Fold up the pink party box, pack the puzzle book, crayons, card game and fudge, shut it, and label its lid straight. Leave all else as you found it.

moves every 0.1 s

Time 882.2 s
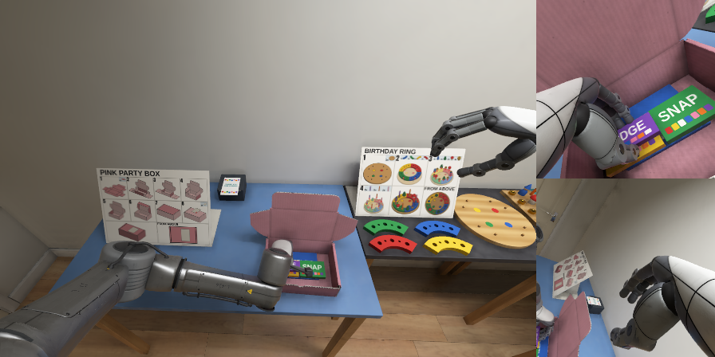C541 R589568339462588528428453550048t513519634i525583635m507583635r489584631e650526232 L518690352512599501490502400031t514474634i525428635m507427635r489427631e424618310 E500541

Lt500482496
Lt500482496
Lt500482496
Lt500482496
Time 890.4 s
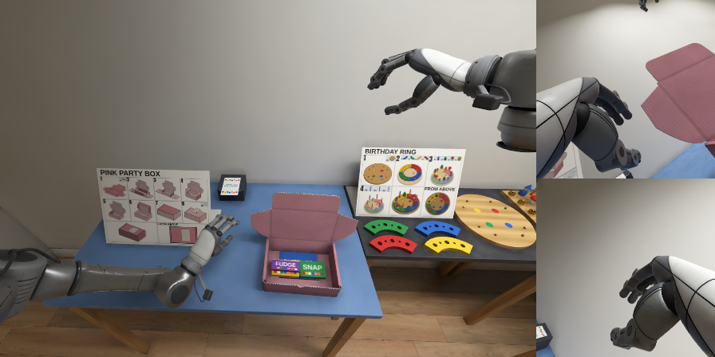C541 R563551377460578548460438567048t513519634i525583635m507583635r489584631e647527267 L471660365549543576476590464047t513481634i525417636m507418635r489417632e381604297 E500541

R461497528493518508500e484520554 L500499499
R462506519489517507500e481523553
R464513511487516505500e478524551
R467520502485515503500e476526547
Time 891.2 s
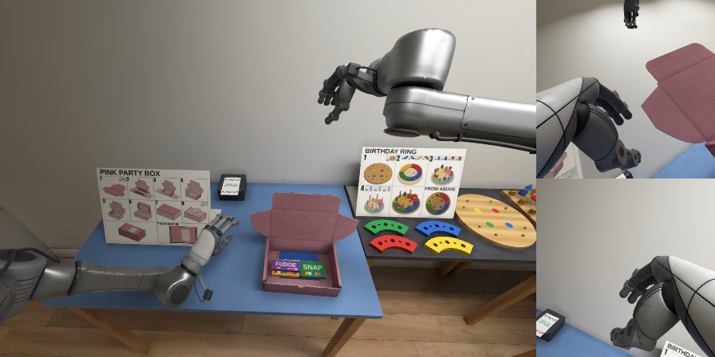C541 R536564383470591529501470595048t513519634i525583635m507583635r489584631e630545304 L471660365549543576476590464047t513481634i525417636m507418635r489417632e381604296 E500541

R487521481486506495500e477520524
R490516482488505495500e480516519
R493513484490504495500e484513516
R496509488493502496500e488510511
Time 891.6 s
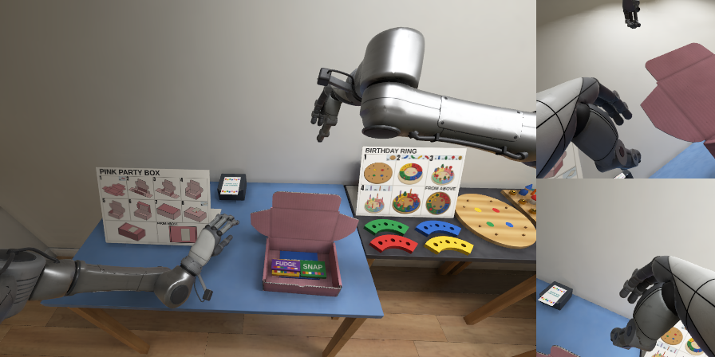C541 R532572375478597514507488599048t513519634i525583635m507583635r489584631e622551312 L471659365549543576476590464047t513481634i525417636m507418635r489417632e381603296 E500541

R498503492496501498500e493505506
hold
hold
R501499499500500499500
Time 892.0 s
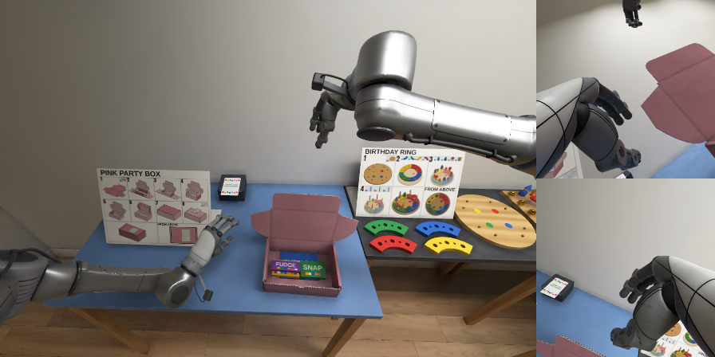C541 R532574373479597510508491599048t513519634i525583635m507583635r489584631e621554313 L471660365549543576476590464047t513481634i525417636m507418635r489417632e382604296 E500541

hold
hold
R500500498e499503501 Le500500502
R500502498
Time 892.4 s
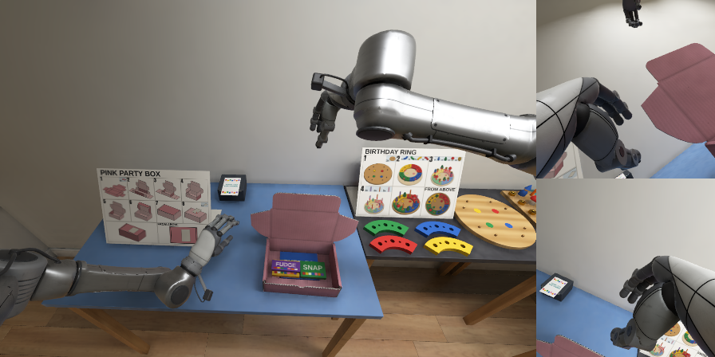C541 R532574373480597510508491599048t513519634i525583635m507583635r489584631e621554313 L471660365549543576476590464047t513481634i525417636m507418635r489417632e382604297 E500541

R500504499e499507501 L500498499e498502502
R500507499e499509501 Le497503502
R500510499e499512501 Le496505501
R500511499e499513501 Le496506501
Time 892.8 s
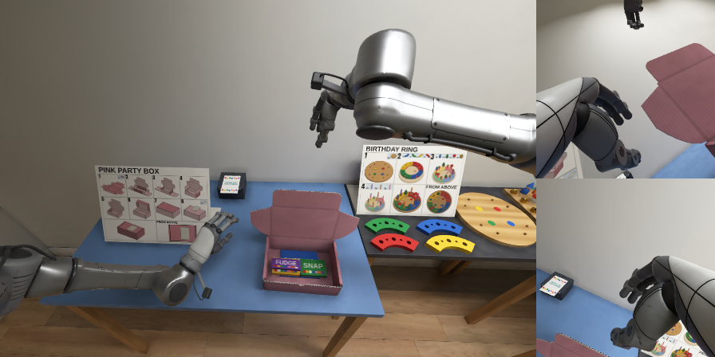C541 R532574373480597510508491599048t513519634i525583635m507583635r489584631e621553313 L471656365549543576476590464047t513481634i525417636m507418635r489417632e380601297 E500541

R500513498e499516501 Le495507501
R501515498e499518501 Le495507501
R501517498e499519501 Le494507501
R500518499e499520501 Le494508501
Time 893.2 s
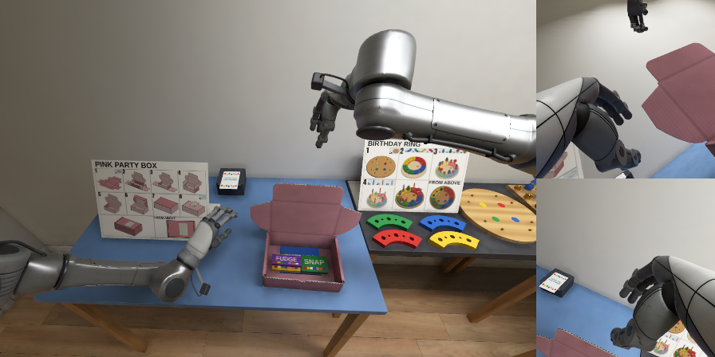C541 R532574373480597510508491599048t513519634i525583635m507583635r489584631e621554313 L471650365549543576476590464047t513481634i525417636m507418635r489417632e377597297 E500541

R500520499e499521501 Le494509501
R500520499e499521501 Le494508501
R500521498e499522501 Le494509501
R500521498e499523501 Le494509501
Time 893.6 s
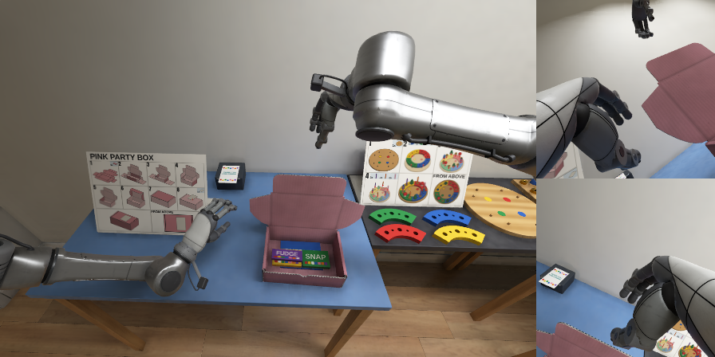C541 R532575373480597510508491599048t513519634i525583635m507583635r489584631e621554313 L471641365549543576476590464047t513481634i525417636m507418635r489417632e374592297 E500541

R501521499e499523501 Le494510501
R501520499e499522501 Le494510500
R501519499e499522501 Le495510500
R500518499e499521501 Le495509500
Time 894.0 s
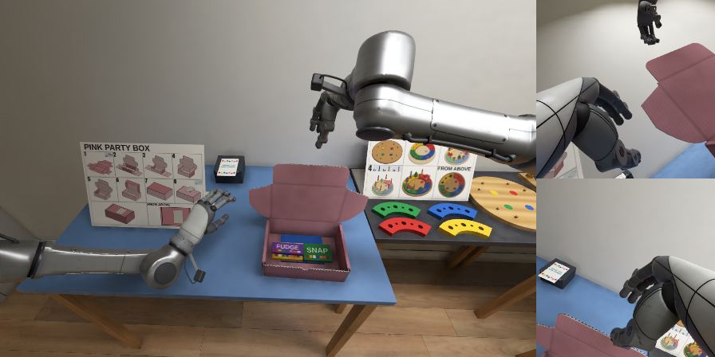C541 R532575373480597510508491599048t513519634i525583635m507583635r489584631e621554313 L471631365549544576476590464047t513481634i525417636m507418635r489417632e371587296 E500541

R500518498e499520501 Le496509501
R500516498e499519501 Le496509501
R501514499e499517501 Le497508500
R501512499e499514501 L501499499e498507500
